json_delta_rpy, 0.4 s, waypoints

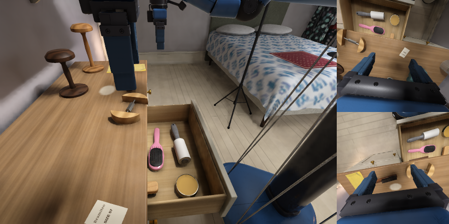R 544 -372 388, 0 0 -100, 0 100 0, 94. L 624 69 458, 0 0 -100, 0 100 0, 94. Camera 587 328 560, -9 -78 -61, -99 11 1

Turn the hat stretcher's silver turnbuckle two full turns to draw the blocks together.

{"right": {"position": {"x": -1.2, "y": 0.9, "z": -0.7}, "rotation": {"roll": 2.2, "pitch": -2.2, "yaw": -0.1}, "grip": 0.94}, "left": {"position": {"x": 0.1, "y": -6.8, "z": -4.9}, "rotation": {"roll": -1.5, "pitch": -0.1, "yaw": 3.0}, "grip": 0.93}}
